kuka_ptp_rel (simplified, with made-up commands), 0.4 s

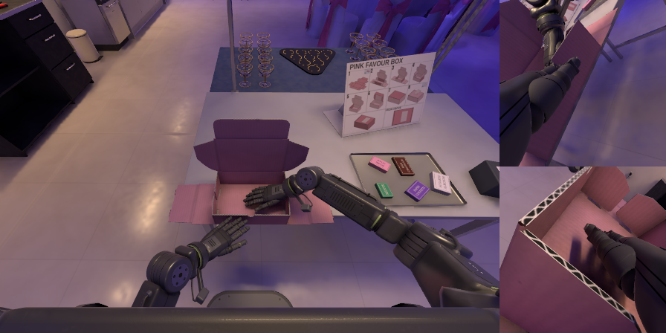R joints 32 34 -58 89 80 -57 -52, 427 -70 767, -8 7 -99, 10 99 6, 25, tips 47 87 63, 22 120 81, 4 129 85, -15 122 82, -33 103 72. L joints -35 9 -14 134 25 -55 -36, 282 65 806, 16 -15 -98, -69 69 -22, 25, tips 47 -87 62, 23 -120 81, 3 -129 86, -14 -121 83, -34 -104 70. Torso joints 753. Base. Head 0 53. Camera 122 0 1415, 60 0 -80, 0 -100 0

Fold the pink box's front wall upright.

R: PTP_REL {A1 -1.24, A2 0.47, A3 0.55, A4 0.43, A5 0.24, A6 1.46, A7 0.50}
R: GRIP(9.6)
L: GRIP(24.6)
L: SET_ring({ring_x -0.1, ring_y -0.2, ring_z -1.3})
L: SET_little({little_x 0.6, little_y 1.0, little_z 1.1})
